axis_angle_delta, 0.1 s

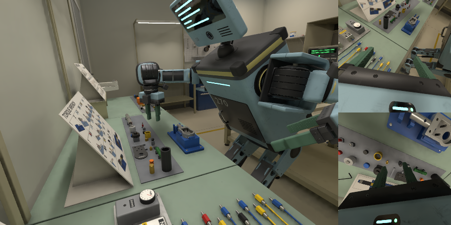R 456 -98 120, 0 0 -100, -58 81 0, 43. L 274 406 195, 34 -75 -58, -91 -41 0, 110. Base. Camera 631 651 368, -31 -91 -28, -94 34 -6

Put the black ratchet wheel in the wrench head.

right position: 2.0 -0.9 -0.1; rotation: 0.00 0.00 -1.00 8.2
left position: 0.0 0.0 0.0
